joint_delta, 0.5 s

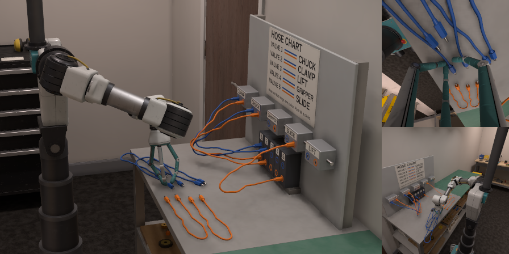R joints 70 27 -105 124 61 -97 149, 397 -69 12, 6 -27 -96, 66 -71 24, 13, tips 0 -5 199, 23 13 199, -5 5 200. Torso joints 455. Base. Camera -143 -2156 1025, 27 90 -34, 96 -29 1

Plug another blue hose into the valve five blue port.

R498500498497498503498487t500508497i477487493m505496496
